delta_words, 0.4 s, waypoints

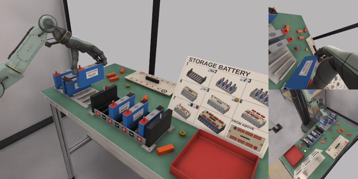R -211 357 834, 38 86 -34, 63 3 78, 115, tips 20 -27 140, 29 136 143, 6 135 146, -16 129 144. Base. Camera 1414, 1 49 87, 100 -2 0

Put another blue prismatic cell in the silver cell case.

R left 1 up 18 tipaway 0t494521506i497467508m501480503r500500500 B500500500
